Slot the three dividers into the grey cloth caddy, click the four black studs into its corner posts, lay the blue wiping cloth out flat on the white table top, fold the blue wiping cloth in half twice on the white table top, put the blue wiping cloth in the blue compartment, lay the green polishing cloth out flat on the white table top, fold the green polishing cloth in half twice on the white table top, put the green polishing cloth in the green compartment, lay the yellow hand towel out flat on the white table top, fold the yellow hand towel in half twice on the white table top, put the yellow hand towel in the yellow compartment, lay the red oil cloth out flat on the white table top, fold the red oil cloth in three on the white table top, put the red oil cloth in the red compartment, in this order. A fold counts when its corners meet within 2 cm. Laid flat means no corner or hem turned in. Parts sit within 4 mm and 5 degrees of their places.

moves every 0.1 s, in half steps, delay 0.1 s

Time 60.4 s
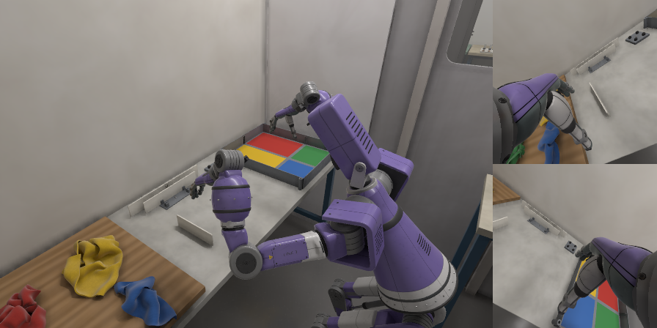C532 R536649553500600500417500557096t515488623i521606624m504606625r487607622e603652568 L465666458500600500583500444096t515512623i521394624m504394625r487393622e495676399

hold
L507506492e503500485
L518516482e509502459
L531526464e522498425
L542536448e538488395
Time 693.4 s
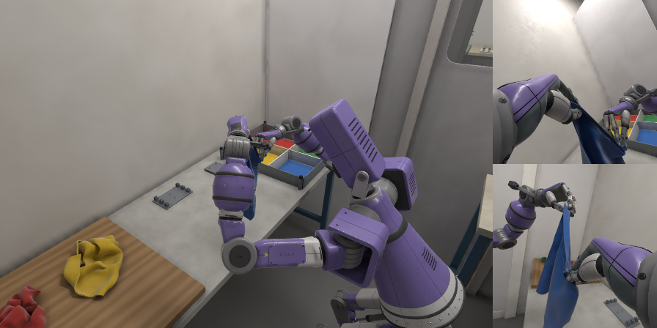C532 R510658515466572440421443476000t517539626i521554627m504548625r488549622e599687552 L495619492511567574518572433000t517458623i521445625m504453626r487453622e491662392

R514508507t498503497i500504500m500502500r500502500
R525510521t499499497i500509498m500507500r500507500
R537512537t499501498i500507498m500501500r500501500
R543514546t500495499i500512497m500506500r500506500
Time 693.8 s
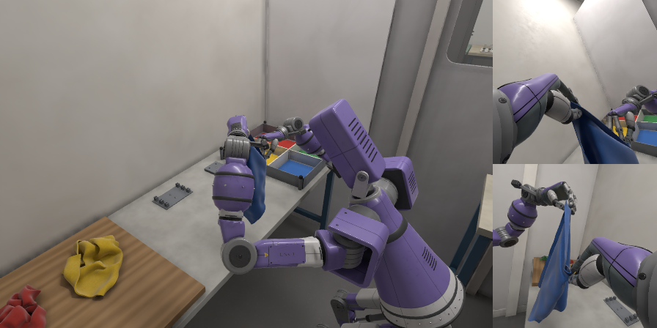C532 R513660517466572440421443476002t514538624i521556627m504554625r487555622e603689553 L495619492511567574518572433000t517458623i521445625m504453626r487453622e491662392

R543514546t500496501i500504500m500503500
R538518541496502499500t501491501i500505501m500509500r500509500
R530522534491506496500t501488501i500507501m500512500r500510500
R521522528484510491500t501484500i500513500m500515500r500515500e542510503
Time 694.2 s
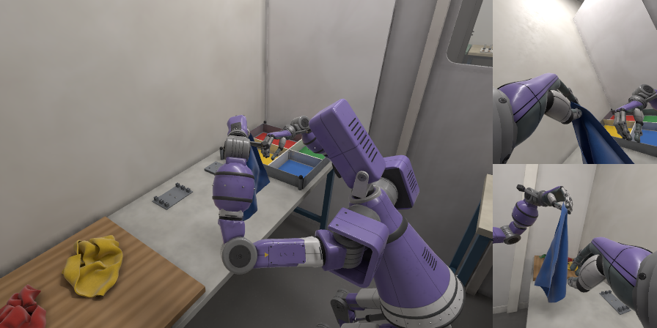C532 R522663527466571439421443478014t514533624i521564625m504561625r487561622e612692554 L495619492511567574518572433000t517458623i521445625m504453626r487453622e491662392

R513520522477514487500t500485500i500513500m500514500
R508522519474516485500i500509500r500510500
R506524519475516487500m500505500
R506524519475518487500
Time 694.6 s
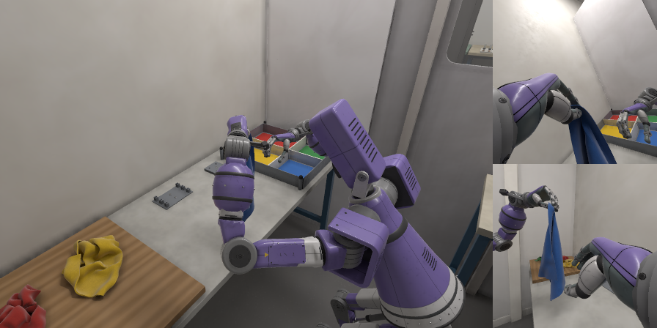C532 R526668532465564432415448494047t515516624i521578625m504578625r487577622e621694554 L495619492511567574518572433000t517458623i521445625m504453626r487453622e491662392

R508522519475518487500
R510524518473516488500
R510526516473516490500
R508530517475516487500
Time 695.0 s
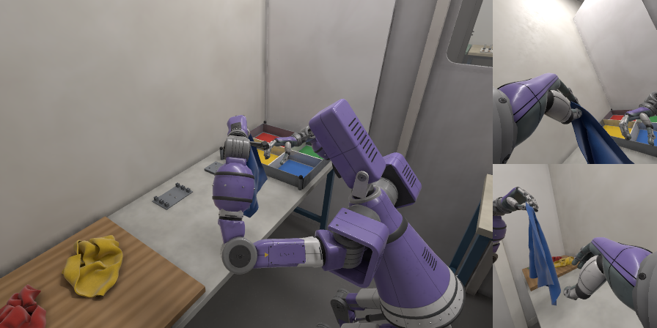C532 R527673536461554425411457515050t515514624i521579625m504579625r487579622e629697554 L495619492511567574518572433000t517458623i521445625m504453626r487453622e491662392

R508530519475516487500
R506528519475518487500
R506524517475518487500
R505518513479512490500
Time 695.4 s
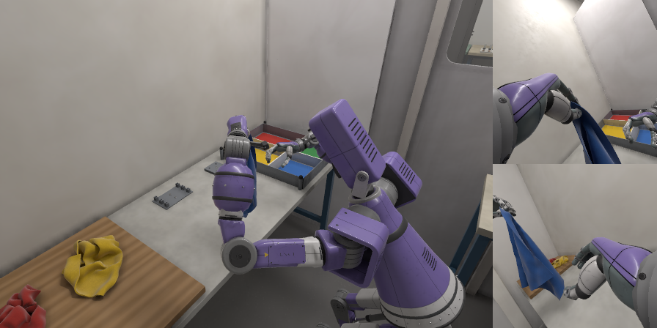C532 R529678539456542421411470534050t515514624i521579625m504579625r487579622e637699552 L495619492511567574518572433000t517458623i521445625m504453626r487453622e491662392

R504514509486508493500
R501508504493506497500
hold
R500500500500500500500
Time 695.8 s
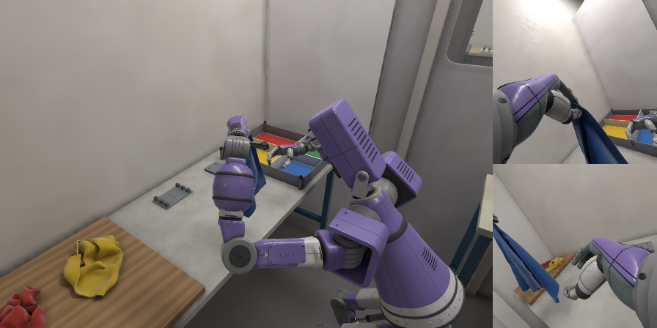C532 R529681541452535420412480544050t515514624i521579625m504579625r487579622e640699551 L495619492511567574518572433000t517458623i521445625m504453626r487453622e491662392

hold
hold
hold
hold
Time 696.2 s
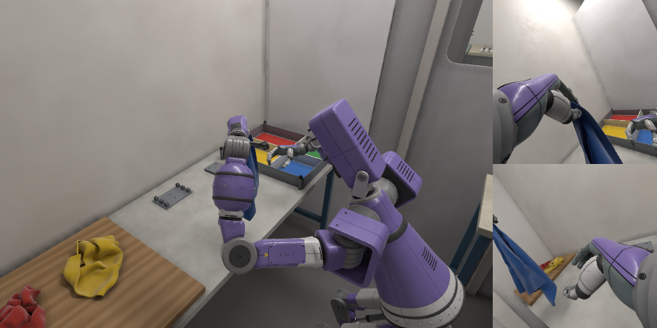C532 R529681541452535420412480544050t515514624i521579625m504579625r487579622e641699551 L495619492511567574518572433000t517458623i521445625m504453626r487453622e491662392

hold
hold
hold
hold
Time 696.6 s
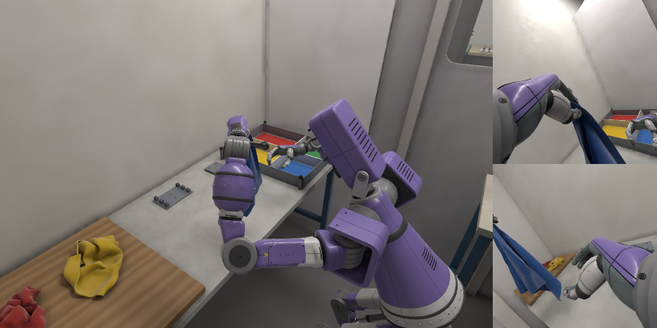C532 R529681541452535420412480544050t515514624i521579625m504579625r487579622e640699551 L495619492511567574518572433000t517458623i521445625m504453626r487453622e491662392

hold
hold
hold
hold
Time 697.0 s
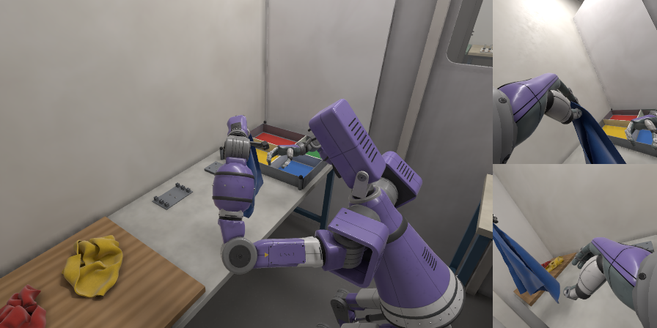C532 R529681541452535420412479544050t515514624i521579625m504579625r487579622e640699551 L495619492511567574518572433000t517458623i521445625m504453626r487453622e491662392

hold
hold
hold
hold
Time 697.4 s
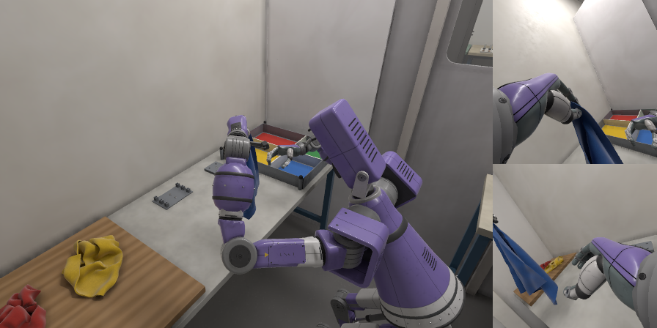C532 R529681541452535420412479544050t515514624i521579625m504579625r487579622e640699551 L495619492511567574518572433000t517458623i521445625m504453626r487453622e491662392

hold
hold
hold
hold
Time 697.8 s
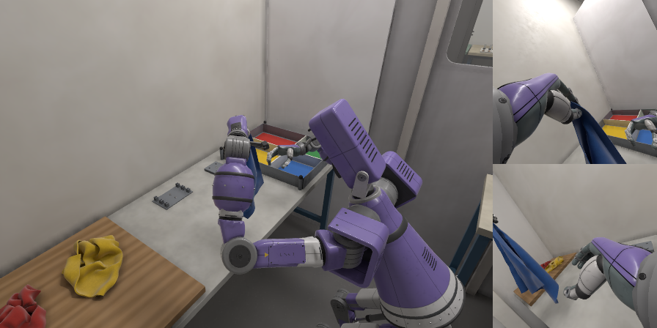C532 R529681541452535420412480544050t515514624i521579625m504579625r487579622e640699551 L495619492511567574518572433000t517458623i521445625m504453626r487453622e491662392

hold
hold
hold
hold
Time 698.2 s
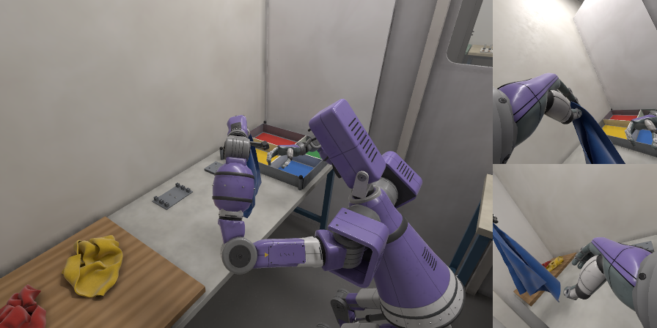C532 R529681541452535420412480544050t515514624i521579625m504579625r487579622e640699551 L495619492511567574518572433000t517458623i521445625m504453626r487453622e491662392

hold
hold
hold
hold
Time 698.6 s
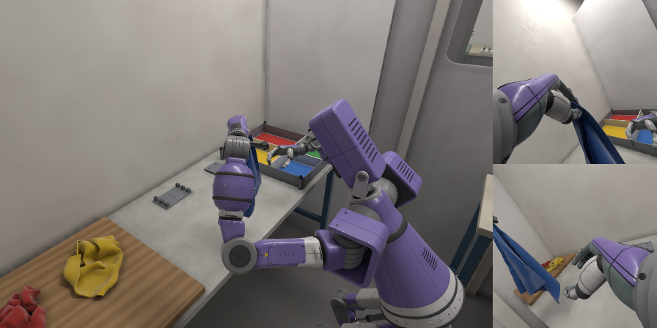C532 R529681541452535420412479544050t515514624i521579625m504579625r487579622e640699551 L495619492511567574518572433000t517458623i521445625m504453626r487453622e491662392

hold
hold
hold
hold
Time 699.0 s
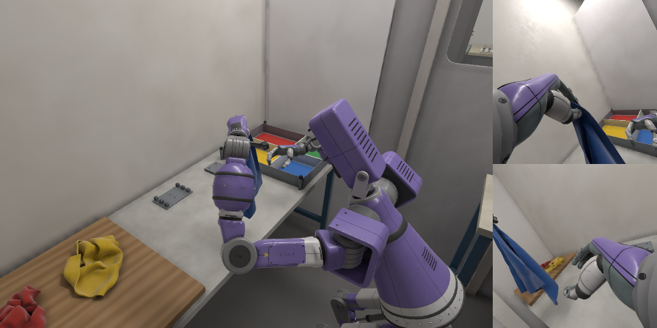C532 R529681541452535420412480544050t515514624i521579625m504579625r487579622e640699551 L495619492511567574518572433000t517458623i521445625m504453626r487453622e491662392

hold
hold
hold
hold
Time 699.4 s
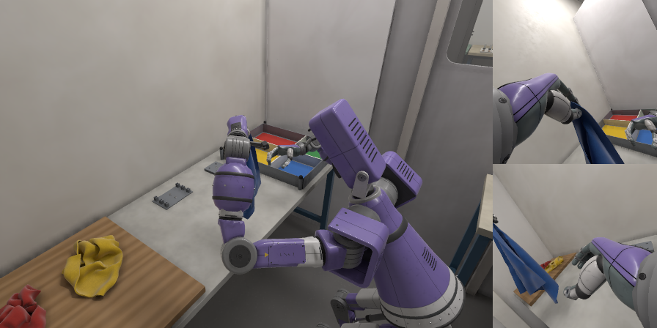C532 R529681541452535420412479544050t515514624i521579625m504579625r487579622e640699551 L495619492511567574518572433000t517458623i521445625m504453626r487453622e491662392

hold
hold
hold
hold
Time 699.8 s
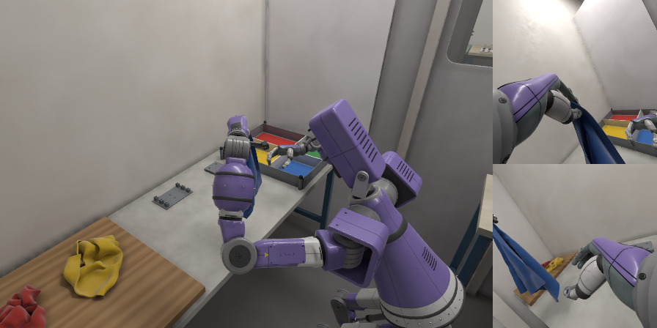C532 R529681541452535420412479544050t515514624i521579625m504579625r487579622e640699551 L495619492511567574518572433000t517458623i521445625m504453626r487453622e491662392

hold
hold
hold
hold
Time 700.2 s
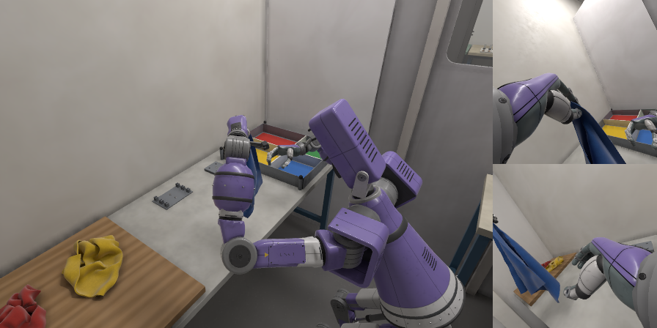C532 R529681541452535420412479544050t515514624i521579625m504579625r487579622e640699551 L495619492511567574518572433000t517458623i521445625m504453626r487453622e491662392

hold
hold
hold
hold
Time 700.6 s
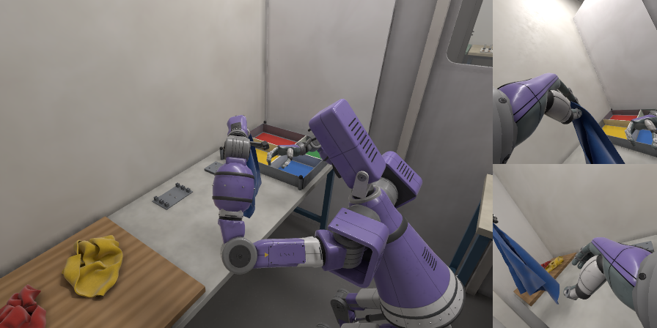C532 R529681541452535420412480544050t515514624i521579625m504579625r487579622e640699551 L495619492511567574518572433000t517458623i521445625m504453626r487453622e491662392

hold
hold
hold
hold
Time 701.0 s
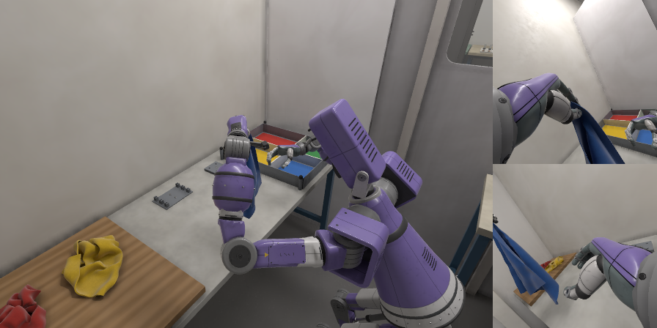C532 R529681541452535420412479544050t515514624i521579625m504579625r487579622e640699551 L495619492511567574518572433000t517458623i521445625m504453626r487453622e491662392

hold
hold
hold
hold
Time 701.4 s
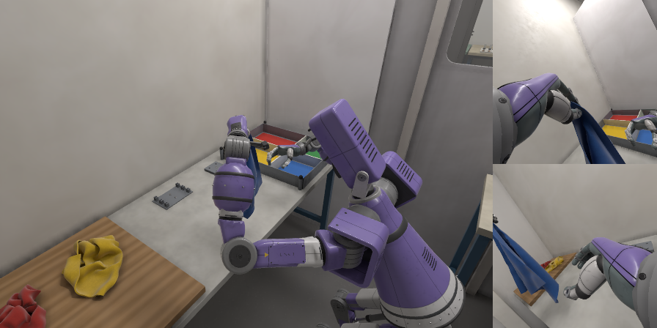C532 R529681541452535420412480544050t515514624i521579625m504579625r487579622e640699551 L495619492511567574518572433000t517458623i521445625m504453626r487453622e491662392

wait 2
R493500489497500497500t500501500i500499500m500499500
R487500476495498495500t500502500i500498500m500498500r500499500
R478498464492498493500t500505500m500499500
R473498455490498492500t500502500i500498500m500498500r500498500e481492506
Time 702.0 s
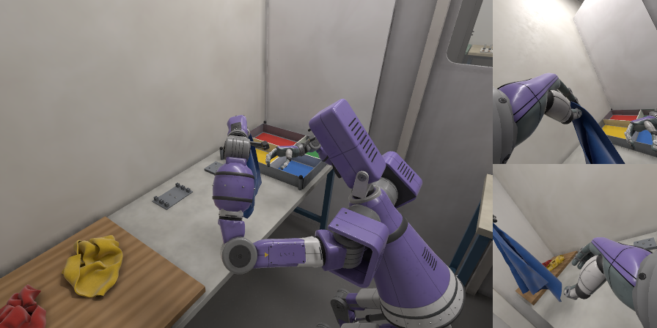C532 R528681538454534418411483543048t515515624i521578625m504578625r487579622e639699552 L495619492511567574518572433000t517458623i521445625m504453626r487453622e491662392

R471496451488498492500t500503500i500498500m500499500r500498500
R469496454488500492500t501508499i500495499m500497499r500497500
R467500452488498490500t500501500i500499500m499500500
R467500452488498490500t500505500i500497500m500498500r500498500
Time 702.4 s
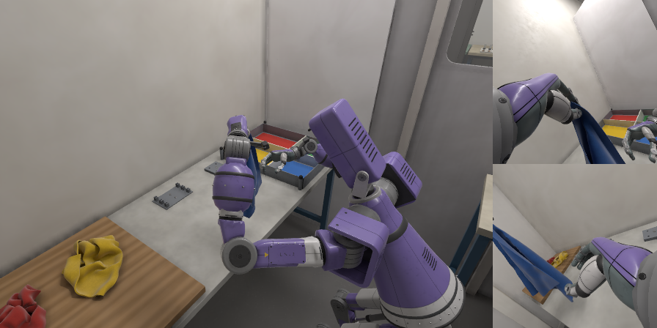C532 R521680527457530415410493543039t515521624i521574625m504576625r487576622e634698553 L495619492511567574518572433000t517458623i521445625m504453626r487453622e491662392

R475500461492500493500t499497501i500500501
R484498473495500495500t500502500i500499500m500499500
R491498486t500497500i500501500m500499500
hold
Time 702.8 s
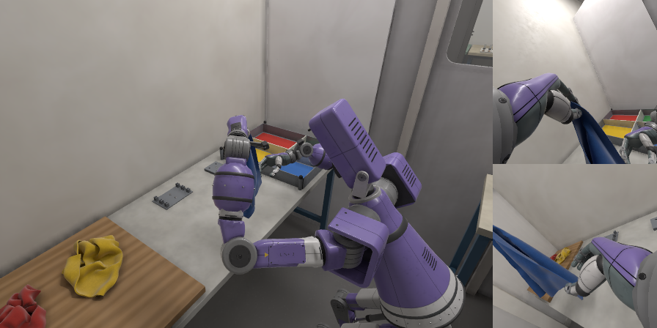C532 R516680520459527413410500543038t515521624i521574625m504575625r487575622e628698553 L495619492511567574518572433000t517458623i521445625m504453626r487453622e491662392

hold
hold
hold
hold
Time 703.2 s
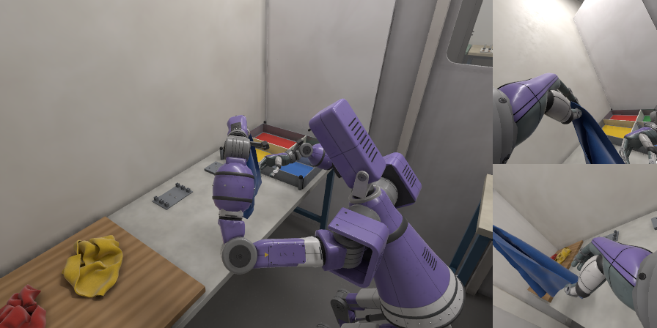C532 R516680519459527413410500543040t515519624i521574625m504574625r488575622e627698553 L495619492511567574518572433000t517458623i521445625m504453626r487453622e491662392

R502500502
hold
hold
hold
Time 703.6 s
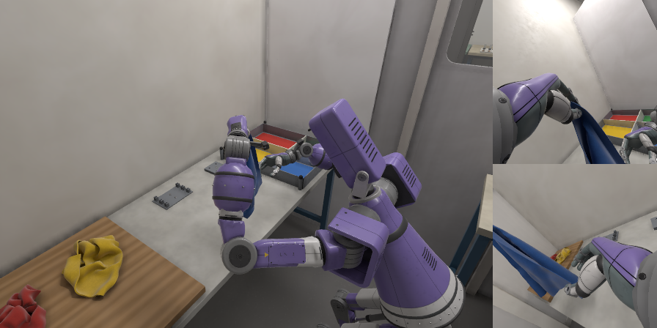C532 R516680520459527413410500543040t515519624i521574625m504574625r487575622e627698553 L495619492511567574518572433000t517458623i521445625m504453626r487453622e491662392

hold
hold
hold
hold
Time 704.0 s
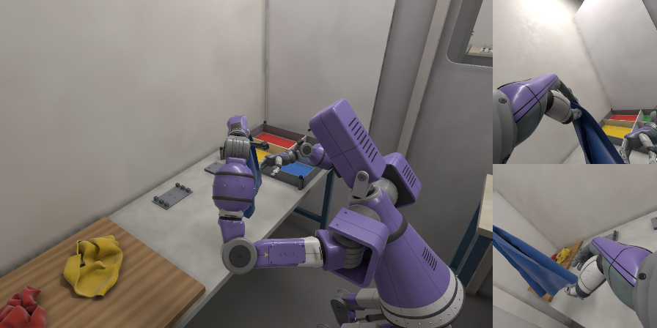C532 R516680520459527413410500543040t515519624i521574625m504574625r487575622e627698553 L495619492511567574518572433000t517458623i521445625m504453626r487453622e491662392

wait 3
R497502497
R495504489
R492506481
R489506478
R487508478
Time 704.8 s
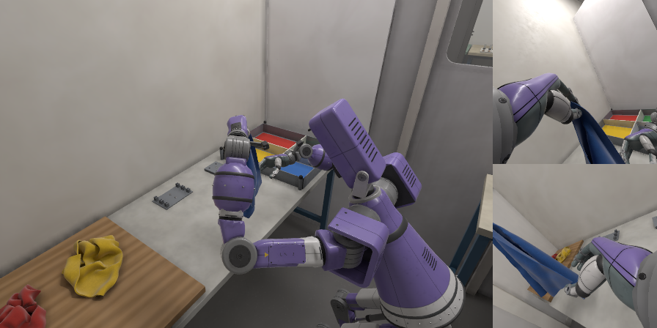C532 R515681517459527413410500543040t515519624i521574625m504574625r488575622e626698553 L495619492511567574518572433000t517458623i521445625m504453626r487453622e491662392

R488510476
R490510474
R490508474
R493506477e492500502
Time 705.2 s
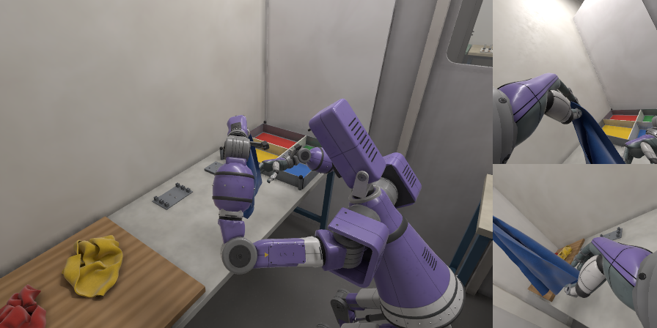C532 R513683512459527413410500543040t515519624i521574625m504574625r488575622e624700552 L495619492511567574518572433000t517458623i521445625m504453626r487453622e491662392

R495504485
R498500492
hold
hold
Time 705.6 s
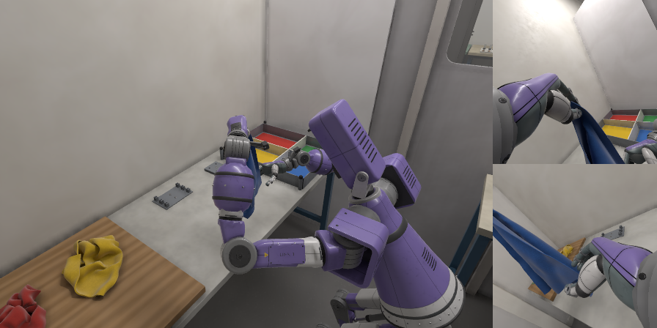C532 R511684509459527413410500543040t515519624i521574625m504574625r487575622e622700553 L495619492511567574518572433000t517458623i521445625m504453626r487453622e491662392

hold
Rt500501500i500499500m500499500r500498500
R498500500t500505500i500495500m500496500r500495500
Rr500495500
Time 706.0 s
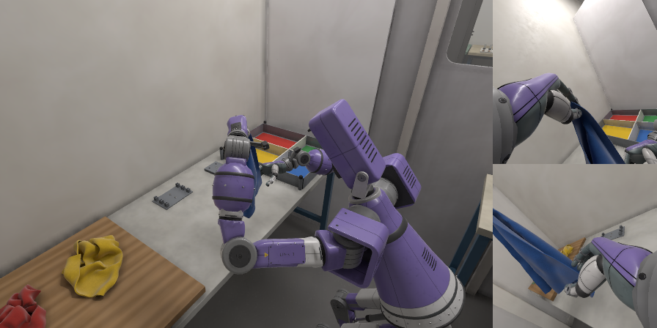C532 R511684508459527413410500543040t515519624i521574625m504574625r488575622e622700553 L495619492511567574518572433000t517458623i521445625m504453626r487453622e491662392

Ri500495500m500496500r500495500
Rt500501500i500499500m500499500
Rt500504500i500498500
Rt500499500i500499500m500500501
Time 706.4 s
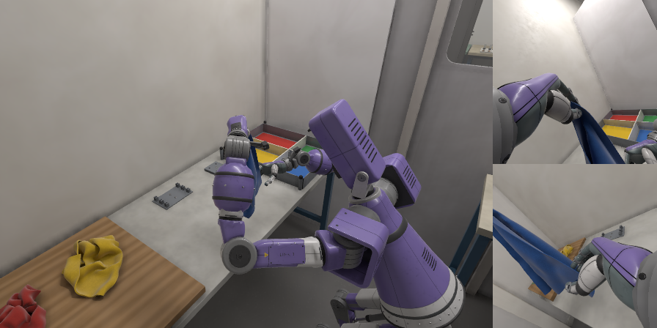C532 R511684509459527413410500543031t515524624i521569625m504570625r488568622e622700553 L495619492511567574518572433000t517458623i521445625m504453626r487453622e491662392

Rt500501500m500499500
Rt500507498i500495499m500497499r500495500
R500500502t500503500i500496500m500496500r500496500
Rt500503500i500496500m500496500r500494500
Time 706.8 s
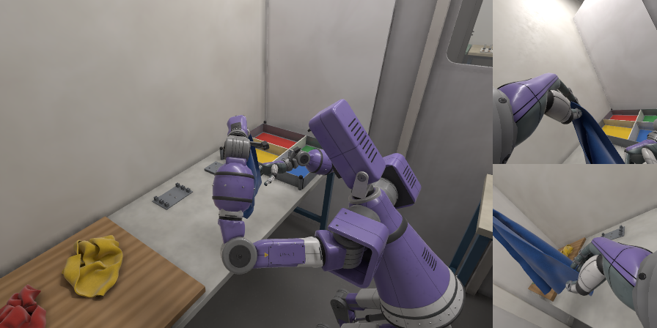C532 R511684509459527413410500543024t515528623i521566625m504568625r488566622e622700553 L495619492511567574518572433000t517458623i521445625m504453626r487453622e491662392

Rt500501501i500497500m500496500
Ri500497500m500495500r500498500
Rt500503500
Rt500502500m500501500
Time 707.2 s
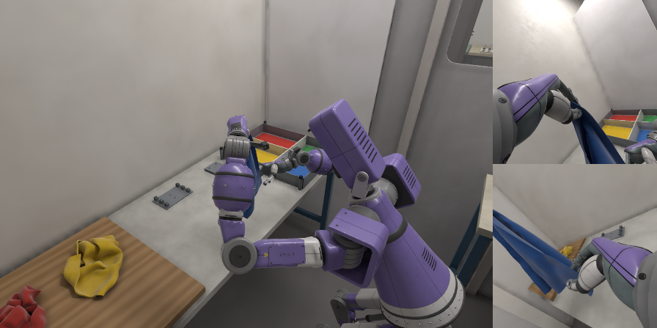C532 R511684509459527413410500543018t515530624i521562625m504563625r488562622e622700553 L495619492511567574518572433000t517458623i521445625m504453626r487453622e491662392

Rt500508498i500496499m500499499
Rt500502500i500499500m500499500
Rt500504499i500498499m500498500
Rt500497501i500501501m500500501r500498500
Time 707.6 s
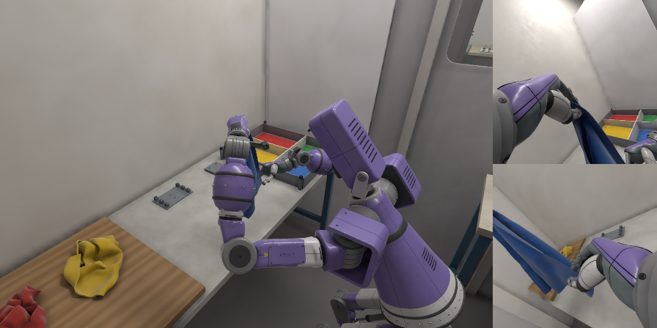C532 R511684509459527413410500543011t515534623i521559625m504562625r488562622e622700553 L495619492511567574518572433000t517458623i521445625m504453626r487453622e491662392

Rt500502501i500497501m500496501r500494500
Rm500496500
Rt500504501i500494500m500494500r500494500
Rt500505500i500493500m500494500r500494500
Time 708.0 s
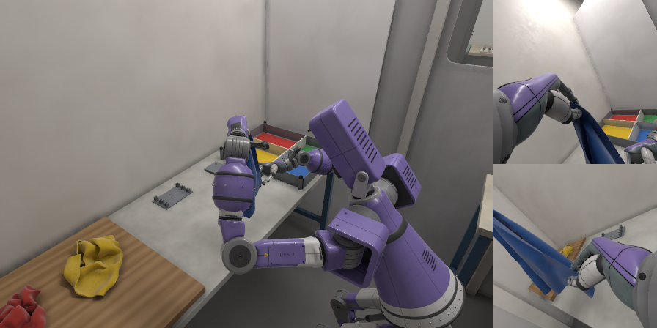C532 R511684509459527413410500543007t515536625i521557626m504558625r488556622e622700553 L495619492511567574518572433000t517458623i521445625m504453626r487453622e491662392

Rt500505500i500494500m500495500r500494500
Rt500506500i500493499m500494500r500494500
R498500500t500507500i500494498m500494500r500495499
Rt500508499m500494499
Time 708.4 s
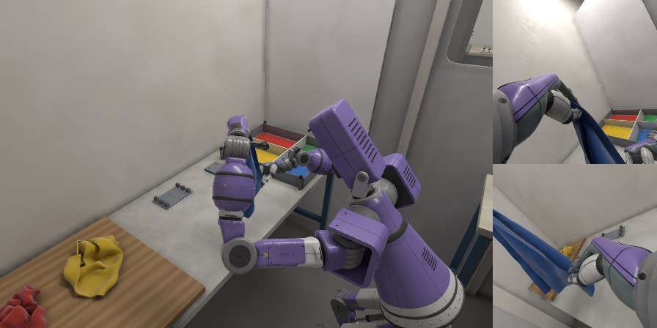C532 R511684509459527413410500543000t515538626i522553626m504552626r487549622e622700553 L495619492511567574518572433000t517458623i521445625m504453626r487453622e491662392

Rt500509497i499493498m500498498
Rt501516494i498488496m500496497
Rt502522491i498485494m501494496
R500500502
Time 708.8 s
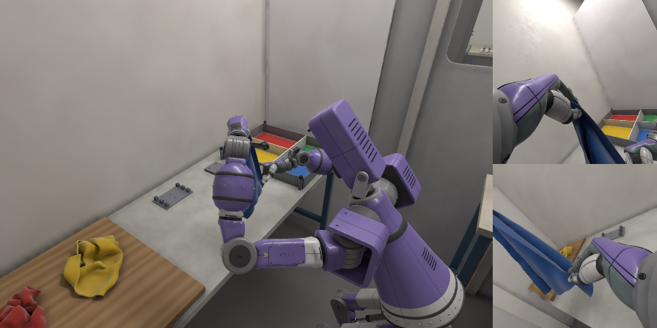C532 R511684509459527413410500543000t515539626i522551626m504550626r487547621e622700553 L495619492511567574518572433000t517458623i521445625m504453626r487453622e491662392

hold
hold
hold
hold
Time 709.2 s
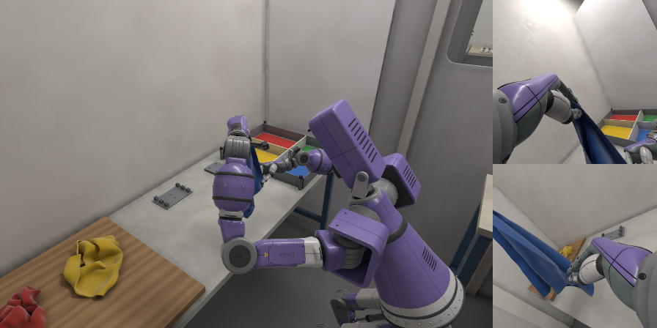C532 R511684509459527413410500543000t515541625i524550626m504550625r487547621e622700553 L495619492511567574518572433000t517458623i521445625m504453626r487453622e491662392

hold
hold
hold
hold
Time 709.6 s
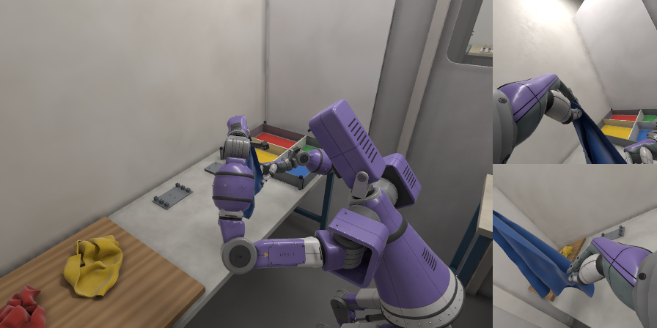C532 R511684509459527413410500543000t515541625i524550626m504550625r487547621e622700553 L495619492511567574518572433000t517458623i521445625m504453626r487453622e491662392

hold
hold
hold
hold
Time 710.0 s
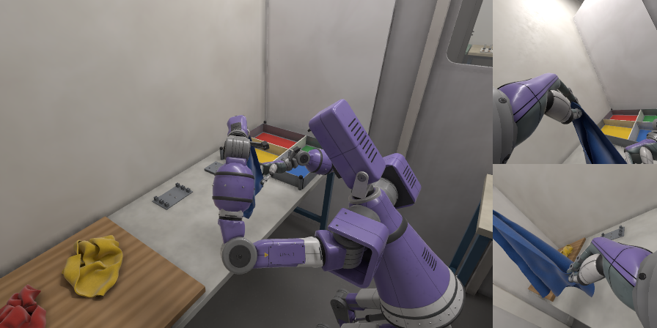C532 R511684509459527413410500543000t515541625i524550626m504550625r487547621e622700553 L495619492511567574518572433000t517458623i521445625m504453626r487453622e491662392

hold
hold
hold
hold
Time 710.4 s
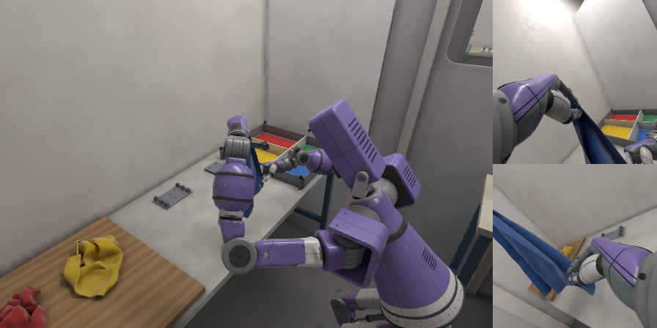C532 R511684509459527413410500543000t515541625i524550626m504550625r487547621e622700553 L495619492511567574518572433000t517458623i521445625m504453626r487453622e491662392

hold
hold
hold
hold
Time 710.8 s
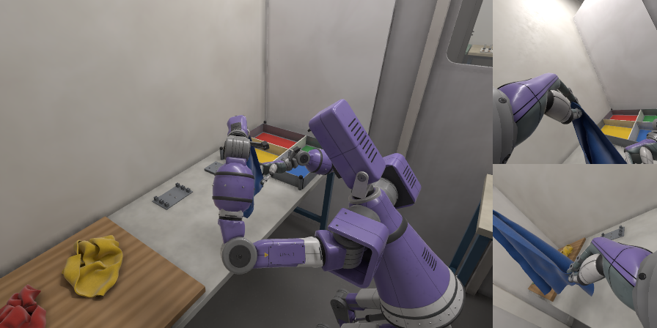C532 R511684509459527413410500543000t515541625i524550626m504550625r487547621e622700553 L495619492511567574518572433000t517458623i521445625m504453626r487453622e491662392

hold
hold
hold
hold
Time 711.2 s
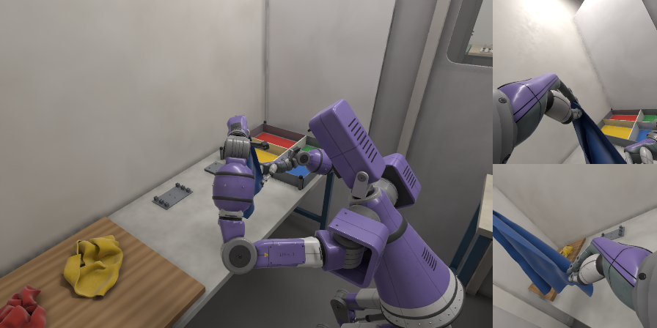C532 R511684509459527413410500543000t515541625i524550626m504550625r487547621e622700553 L495619492511567574518572433000t517458623i521445625m504453626r487453622e491662392

hold
hold
hold
hold
